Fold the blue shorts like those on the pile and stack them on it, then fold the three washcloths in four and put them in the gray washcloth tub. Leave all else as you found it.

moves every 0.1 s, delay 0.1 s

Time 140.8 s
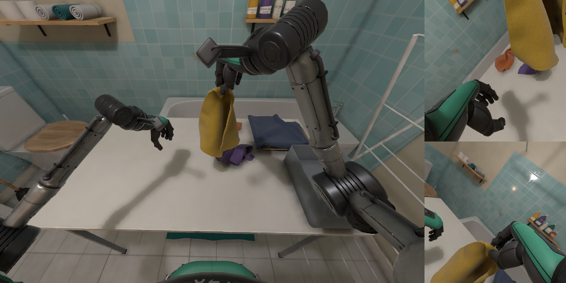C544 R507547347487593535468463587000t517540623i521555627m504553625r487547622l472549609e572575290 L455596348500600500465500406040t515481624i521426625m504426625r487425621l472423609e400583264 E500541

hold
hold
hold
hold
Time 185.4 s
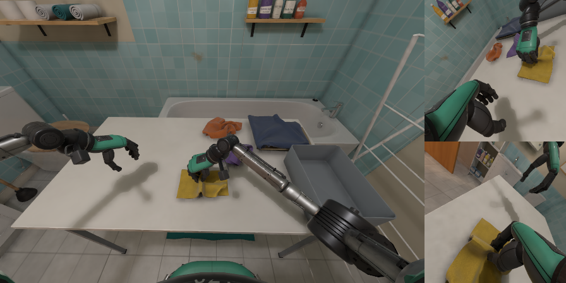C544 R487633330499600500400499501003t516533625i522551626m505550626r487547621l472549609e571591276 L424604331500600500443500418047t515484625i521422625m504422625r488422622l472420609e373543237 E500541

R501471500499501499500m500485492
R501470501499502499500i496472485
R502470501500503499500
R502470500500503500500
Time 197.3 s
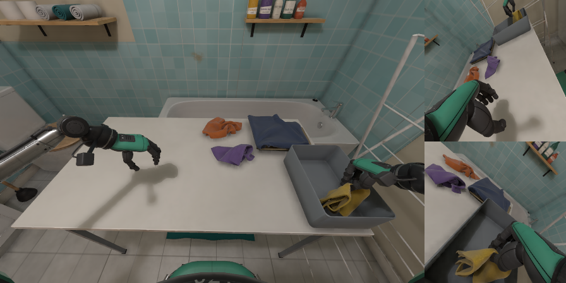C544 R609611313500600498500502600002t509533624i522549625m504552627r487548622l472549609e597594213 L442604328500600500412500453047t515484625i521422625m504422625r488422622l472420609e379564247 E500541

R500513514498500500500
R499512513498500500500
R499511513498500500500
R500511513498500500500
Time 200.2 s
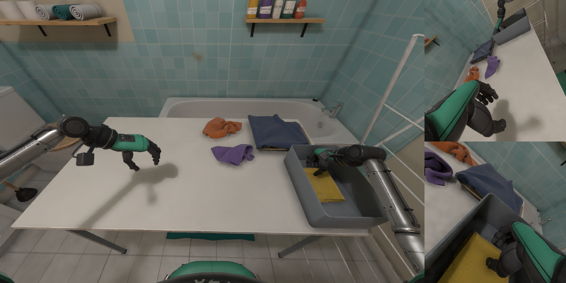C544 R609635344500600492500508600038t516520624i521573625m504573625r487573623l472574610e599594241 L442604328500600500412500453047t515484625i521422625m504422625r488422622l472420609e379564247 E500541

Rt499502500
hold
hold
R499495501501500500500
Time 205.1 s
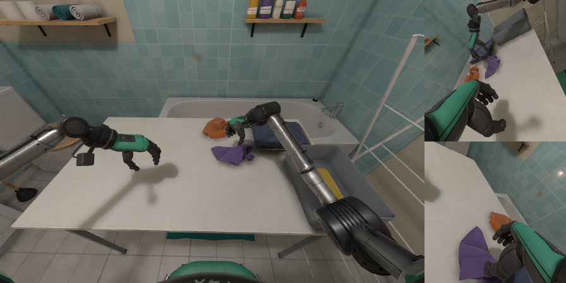C544 R522616369500600500441500581050t515514624i521579625m504580625r487580622l472582609e573589278 L442604328500600500412500453047t515484625i521422625m504422625r488422622l472420609e380564247 E500541

R479516510501489500500
R480517508501489500500
R482518506500489500500
R484519506500490501500e493492509
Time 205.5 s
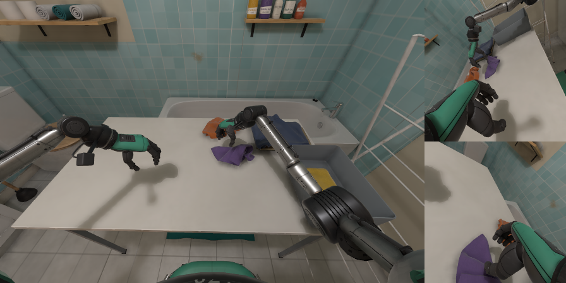C544 R513623372500600499428501570050t515514624i521579625m504580625r487580622l472582609e566586283 L442604328500600500412500453047t515484625i521422625m504422625r488422622l472420609e380564247 E500541

R487522505501492501500e494494507
R489523504501495501500e491498504
R491521502501496500500
R494515501501497500500
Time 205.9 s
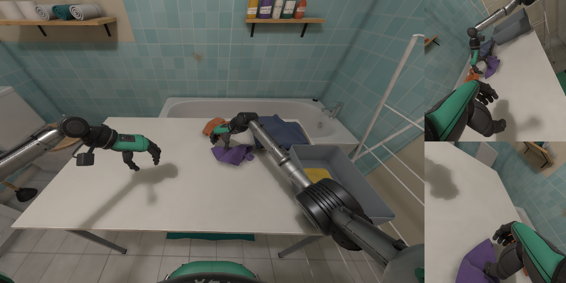C544 R509632374499600500422500563050t515514624i521579625m504580625r487580622l472582609e564585285 L442604328500600500412500453047t515484625i521422625m504422625r488422622l472420609e379564247 E500541

R497508500
hold
hold
hold
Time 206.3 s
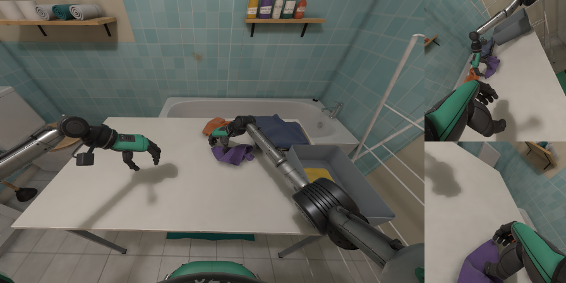C544 R508635374499600500421499562050t515514624i521579625m504580625r487580622l472582609e562585285 L442604328500600500412500453047t515484625i521422625m504422625r488422622l472420609e380564247 E500541

hold
R500502500
R501505500
R501509500
R502510500
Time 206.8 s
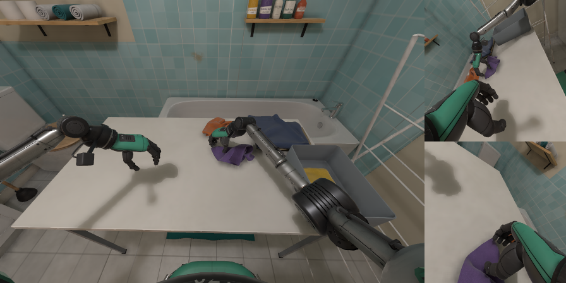C544 R508637374499600500421499562050t515514624i521579625m504580625r487580622l472582609e562585285 L442604328500600500412500453047t515484625i521422625m504422625r488422622l472420609e380564247 E500541

R501509500
R501506500
R500503500
hold
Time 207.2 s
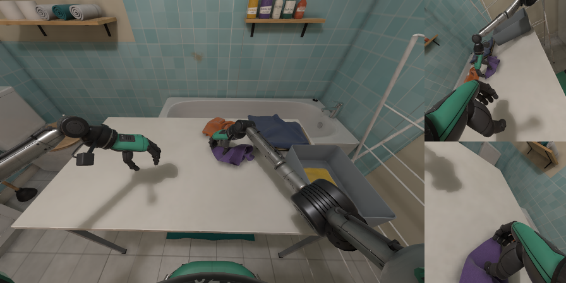C544 R508640374499600500421499562050t515514624i521579625m504580625r487580622l472582609e561585285 L442604328500600500412500453047t515484625i521422625m504422625r488422622l472420609e379564247 E500541

R500500500
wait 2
R500502500
R500503500
R500504500
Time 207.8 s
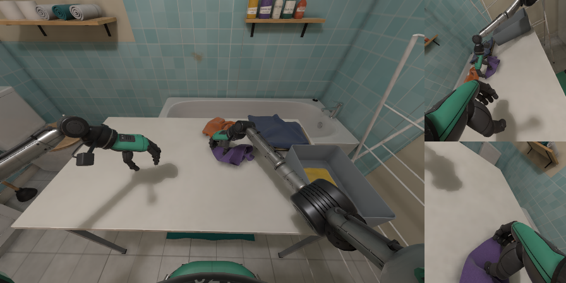C544 R508641374499600500421499562050t515514624i521579625m504580625r487580622l472582609e561585285 L442604328500600500412500453047t515484625i521422625m504422625r488422622l472420609e379564247 E500541

R500504500
R500504500
R500504500
R500504499
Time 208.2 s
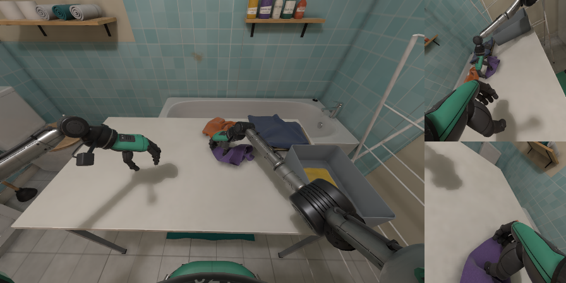C544 R508642375499600501421499562050t515514624i521579625m504579625r487580622l472582609e560585285 L442604328500600500412500453047t515484625i521422625m504422625r488422622l472420609e380564247 E500541

R500505499i500500501m500500501
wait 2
Rt500501501m501500500
hold
Rt500503501i500496500m500497500r500497500l500497500
R501505499t500505500i500494500m500495500r500495500l500494500
Rr500495500
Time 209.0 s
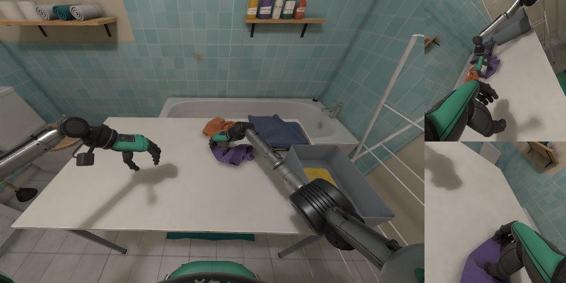C544 R508642375499600501421499562050t515514625i521578626m504579625r487579622l472581609e560585285 L442604328500600500412500453047t515484625i521422625m504422625r488422622l472420609e380564247 E500541

Ri500494500m500495500r500495500l500494500
Rt501505500i500494500m500495500r500495500l500494500
Rt501506500i500493500m500495500r500495500l500495500
Ri500493500m500495500r500495500l500495500
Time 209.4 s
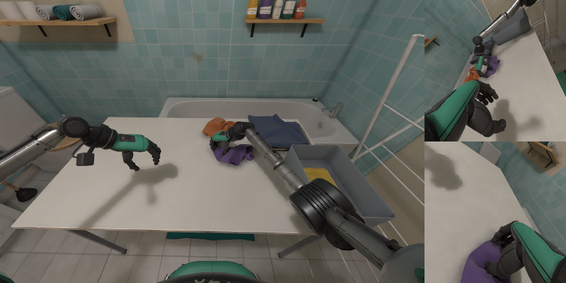C544 R508642375500600501421499562040t515516625i521570626m504571625r487572622l472572609e560585285 L442604328500600500412500453047t515484625i521422625m504422625r488422622l472420609e379564247 E500541

Rt500507499i500493499m500495500r500494500l500495500
Ri500493499m500495500r500494500l501495500
R501504500t500507500i500494500m500495500r500494500l501495500
R501504500m500495500r500494500l500495500
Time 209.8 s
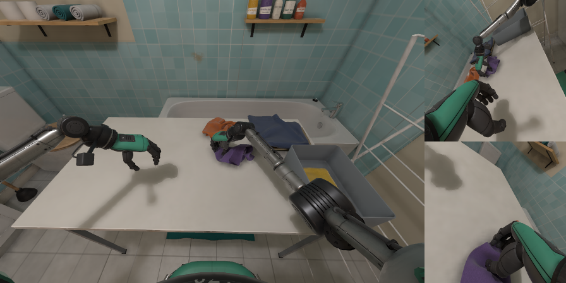C544 R508642375500600501421499562028t514521624i521562625m504565625r487565622l472566609e560585285 L442604328500600500412500453047t515484625i521422625m504422625r488422622l472420609e380564247 E500541

Rt500505500i500495500m500495500r500494500l500495500
R501505499t500507500i500494500m500495500r500494500l500495500
Rt500507500i500494500m500495500r500494500l500495500
Rt501507500i500494500m500495500r500494500l500495500
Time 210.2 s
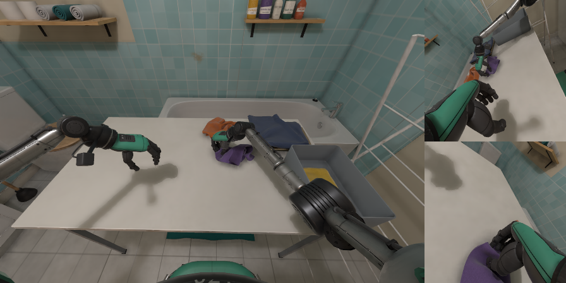C544 R508642375499600501421499562019t514525625i521557626m504559625r487558622l472560609e560585285 L442604328500600500412500453047t515484625i521422625m504422625r488422622l472420609e380564247 E500541

Rt501507500i500493499m500495500r500494500l500495500
Rt501507499i500493498m500495500r500494500l500495500
Rt500508499m500495500r500494499l500495500
Rt500503499m500495500l500495500
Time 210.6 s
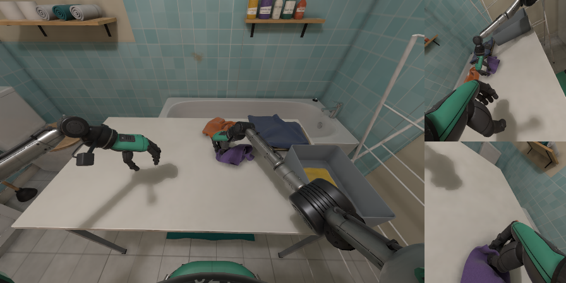C544 R508642375499600501421499562006t515530625i521549625m504553625r487551622l472554609e560585285 L442604328500600500412500453047t515484625i521422625m504422625r488422622l472420609e380564247 E500541

R500505499m500495500
Rt501513497i499495498m500497498
Rt503529489i498487494m500494496
R500500500t506543478i497479489m501491493
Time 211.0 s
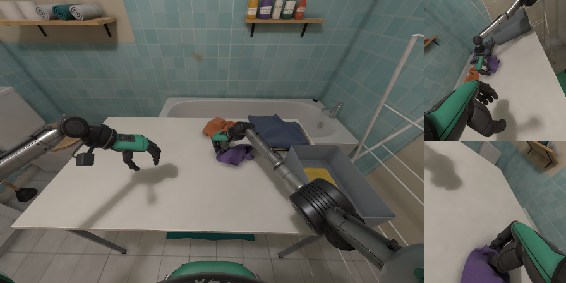C544 R508642375499600501421499562003t515532625i521549625m504550625r487547621l472549609e560585285 L442604328500600500412500453047t515484625i521422625m504422625r488422622l472420609e380564247 E500541

Rt507544475i498477487m501489493
R501499500t507543476
R501494498m500487493
R501489498i497476487
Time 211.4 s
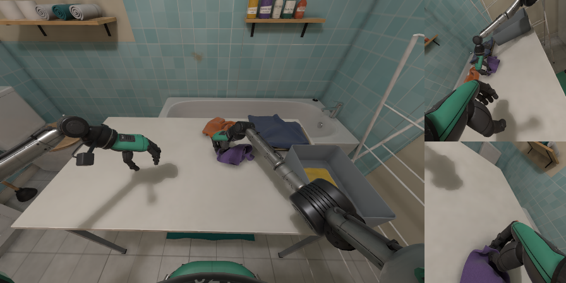C544 R509642374499600500421499562000t515536624i521549625m503551625r487547621l472549609e560585285 L442604328500600500412500453047t515484625i521422625m504422625r488422622l472420609e380564247 E500541

R501486497m501486493
R502487496t506542476
R502487496
R501488495
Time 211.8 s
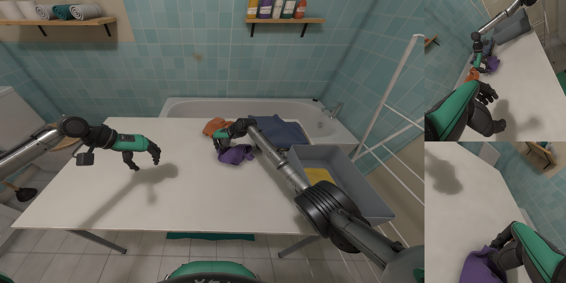C544 R509636373499600501421499562000t515536624i521550625m504551626r487547621l472549609e563586284 L442604328500600500412500453047t515484625i521422625m504422625r488422622l472420609e380564247 E500541

R501490495t506542476i497475486
R501493496
R500495498
Ri497474486m501486493
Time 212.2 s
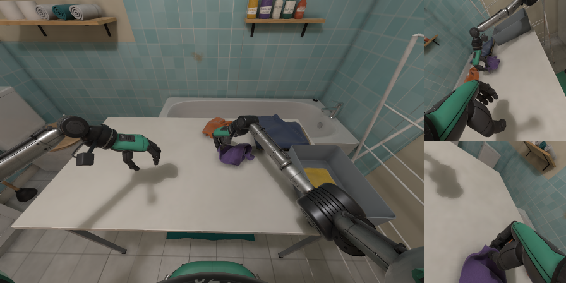C544 R509632371499600501421499562000t516537624i521550625m504551626r487547621l472549609e565586283 L442604328500600500412500453047t515484625i521422625m504422625r488422622l472420609e379564247 E500541

hold
hold
R500500500
hold
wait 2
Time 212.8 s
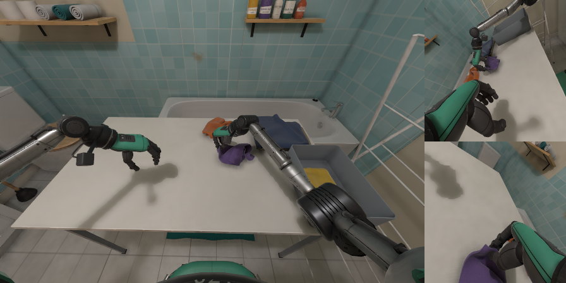C544 R509632371499600500421499562000t516536624i521550626m507551626r487547621l472549609e565586283 L442604328500600500412500453047t515484625i521422625m504422625r488422622l472420609e379564247 E500541

R501493498 L501498500499499499500t500497500i500501500r500501500l500502500
R503485496 L502497501497497498500t500492499i500503500m500502500
R505477493501500501500 L504496503495495497500t500499500i500502500l500501500
R505471491501500502500 L505495504494493496500
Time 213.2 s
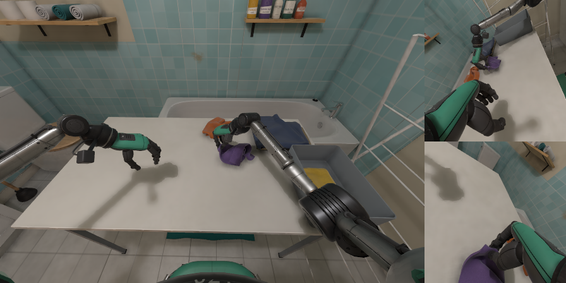C544 R510628370499600501421499562000t516536624i521550626m507551626r487547621l472549609e566587283 L443603328502600497413500450041t516480624i521424626m504423625r488423622l472421609e380564247 E500541

R505469489501500502500 L505494504493493495500
R504468489 L505494503493493495500
R503468489501500501500 L506493504493492496500
R503468490501500502500 L506494504493492496500
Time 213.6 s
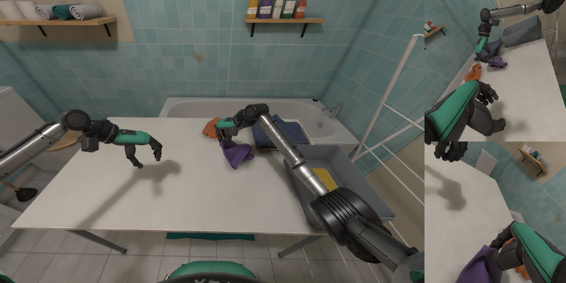C544 R512613365496600503421495562000t516536624i521550626m507551626r487547621l472549609e573587281 L446600330511598486420501440043t515482625i521424626m504424625r488423622l472421609e382567251 E500541

R503469489501500502500 L506494504494493495500
R503468489502500503500 L506493504494493494500
R501468488502499503500 L505492504494493494500
R500469487502499503500 L505493504494493493500
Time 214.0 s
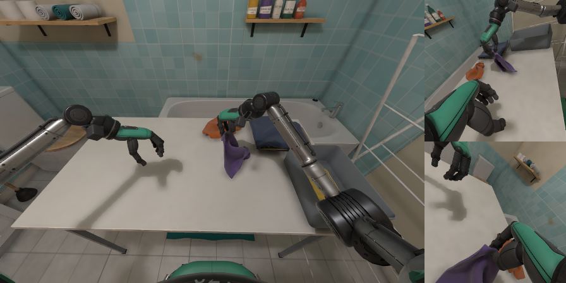C544 R512601361493600506422490562000t516536624i521550626m507551626r487547621l472549609e575587280 L448598331520596480426501433043t515482625i521424626m504424625r488423622l472421609e383568252 E500541

R500468487502500503500 L505493504493493493500
R499468487502500503500t505542476 L506493504493493493500
R498468488502500503500 L506493504494492494500
R499469489502500503500 L506493504494492494500
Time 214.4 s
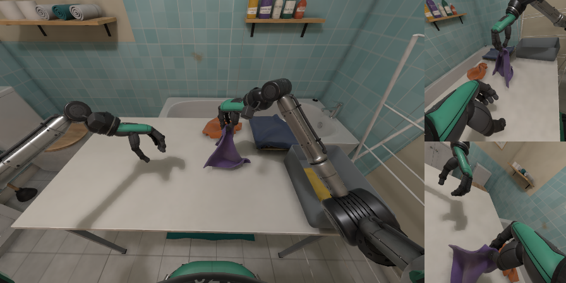C544 R512587356488599509422485561000t516536624i521550626m507551626r487547621l472549609e578586280 L451594333532591473434501425043t515482625i521424626m504424625r488423622l472421609e385569254 E500541

R499468490502500503500 L507493504494493493500
R498468491502500503500 L507493505494493493500
R498468492502500503500 L507493505494492492500
R497468492502500503500 L507493504495490491500
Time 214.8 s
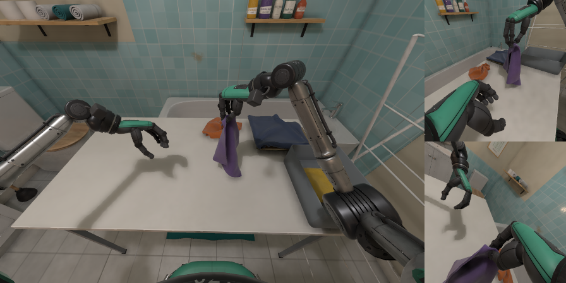C544 R511572352483598513423479560000t516537624i521550626m507551626r487547621l472549609e578583283 L455591335546583469444500417043t515482625i521424626m504424625r488423622l472421609e386571255 E500541

R497467493502500503500 L508494504495490491500
R497466494502499503500 L508495504495490491500
R497467494502499503500 L508494504495490490500
R497468495502500503500 L509495504495490491500
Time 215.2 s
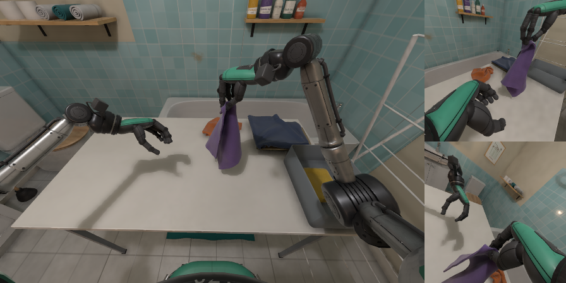C544 R509557350479596516424473559000t516537624i521550626m507551626r487547621l472549609e577578287 L459588337562573472457501410043t515482625i521424626m504424625r488423622l472421609e386573253 E500541

R498474496502500503500 L508496504496492493500
R498481498502500502500 L505497502497494495500
R499490499 L502498501499497497500
hold
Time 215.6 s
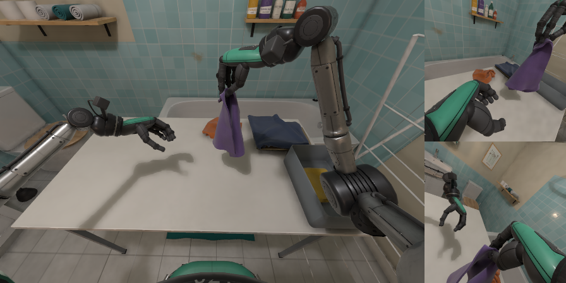C544 R508549349476595519425470559000t516537624i521550626m507551626r487547621l472549609e576575290 L461587338570567474466500406043t515482625i521424626m504424625r488423622l472421609e387574252 E500541

hold
hold
hold
hold
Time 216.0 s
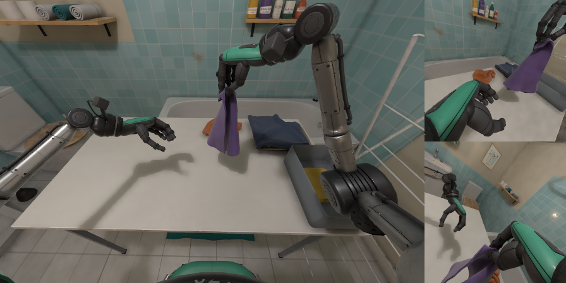C544 R508549349476595519425470559000t516537624i521550626m507551626r487547621l472549609e576575290 L461587338570567475466500406043t515482625i521424626m504424625r488423622l472421609e387574252 E500541

hold
hold
hold
hold
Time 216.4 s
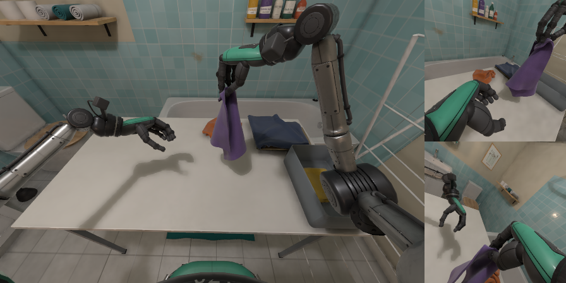C544 R508549349476595519425470559000t516537624i521550626m507551626r487547621l472549609e576575290 L461587338570567475466500406043t515482625i521424626m504424625r488423622l472421609e387574252 E500541

hold
hold
hold
hold
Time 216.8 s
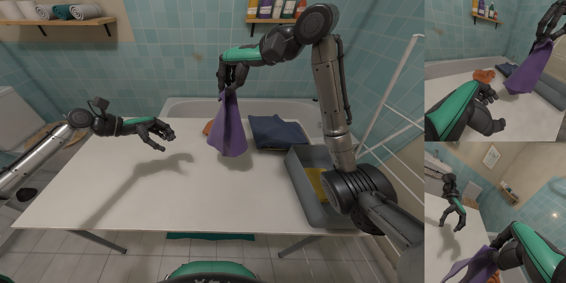C544 R508549349476595519425470559000t516537624i521550626m507551626r487547621l472549609e576575290 L461587338570567475466500406043t515482625i521424626m504424625r488423622l472421609e387574252 E500541

hold
hold
hold
hold
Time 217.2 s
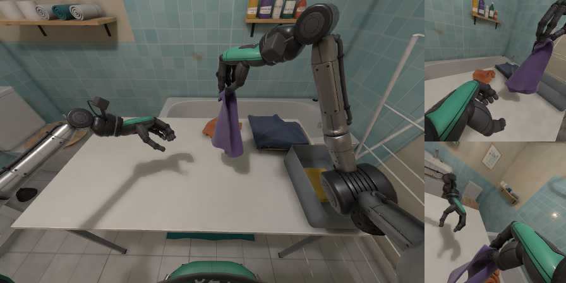C544 R508549349476595519425470559000t516537624i521550626m507551626r487547621l472549609e576575290 L461587338570567475466500406043t515482625i521424626m504424625r488423622l472421609e387574252 E500541

hold
hold
hold
hold
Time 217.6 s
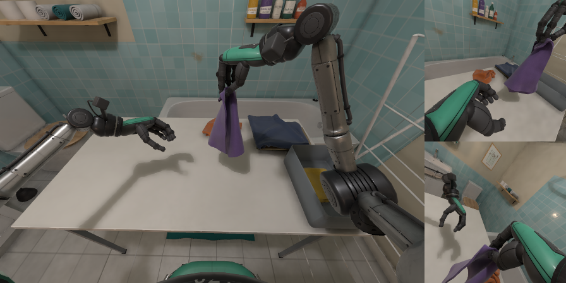C544 R508549349476595519425470559000t516537624i521550626m507551626r487547621l472549609e576575290 L461587338570567475466500406043t515482625i521424626m504424625r488423622l472421609e387574252 E500541

hold
hold
hold
hold
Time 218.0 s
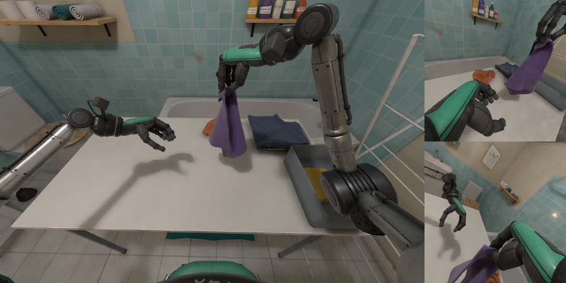C544 R508549349476595519425470559000t516537624i521550626m507551626r487547621l472549609e576575290 L461587338570567475466500406043t515482625i521424626m504424625r488423622l472421609e387574252 E500541

hold
hold
hold
hold
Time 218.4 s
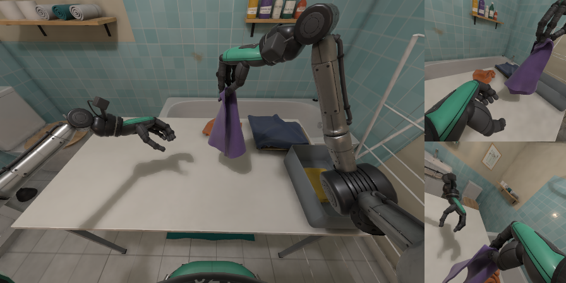C544 R508549349476595519425470559000t516537624i521550626m507551626r487547621l472549609e576575290 L461587338570567475466500406043t515482625i521424626m504424625r488423622l472421609e387574252 E500541

hold
hold
hold
hold
